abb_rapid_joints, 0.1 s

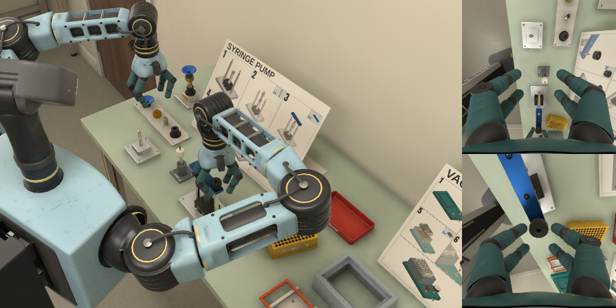R joints 103 43 -96 116 -78 93 -67, 393 -134 168, -5 -7 -100, 77 -64 0, 34, tips 18 -25 131, 19 26 131, -19 24 131, -19 -24 131. L joints 114 36 -99 89 -71 95 34, 496 149 252, 0 1 -100, 94 -33 0, 51, tips 19 34 131, 19 -34 131, -19 -34 131, -19 34 131. Torso joints 755. Base. Camera -255 -612 1069, 59 40 -70, 56 -83 0
T_ROB_R: MoveAbsJ [103.0,42.8,-95.5,116.3,-78.3,93.3,-66.9], vmax, fine, tool0;
T_ROB_R: g_MoveTo 34.3;
T_ROB_R: Set_thumb [18.3,-24.8,131.4];
T_ROB_R: Set_index [18.6,25.6,131.2];
T_ROB_R: Set_middle [-18.6,23.9,130.7];
T_ROB_R: Set_ring [-18.6,-23.8,130.8];
T_ROB_L: MoveAbsJ [114.2,35.7,-99.3,89.4,-70.8,95.5,33.9], vmax, fine, tool0;
T_ROB_L: g_MoveTo 51.4;
T_ROB_L: Set_thumb [18.6,33.7,130.9];
T_ROB_L: Set_index [18.6,-34.0,130.8];
T_ROB_L: Set_middle [-18.6,-33.6,130.9];
T_ROB_L: Set_ring [-18.6,33.9,130.8];
Set_torso [754.9];
Set_base [0.0,0.0,0.0];

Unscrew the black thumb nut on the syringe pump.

T_ROB_R: MoveAbsJ [104.3,42.9,-97.2,116.4,-75.3,90.3,-30.4], vmax, fine, tool0;
T_ROB_R: Set_thumb [18.3,-24.7,131.5];
T_ROB_R: Set_index [18.6,25.4,130.5];
T_ROB_R: Set_middle [-18.6,24.3,130.8];
T_ROB_R: Set_ring [-18.6,-24.1,130.9];
T_ROB_L: g_MoveTo 51.8;
T_ROB_L: Set_thumb [18.6,33.9,130.9];
T_ROB_L: Set_index [18.6,-34.4,130.9];
T_ROB_L: Set_middle [-18.6,-34.4,130.9];
T_ROB_L: Set_ring [-18.6,34.3,130.9];
Set_base [-0.1,0.0,0.0];
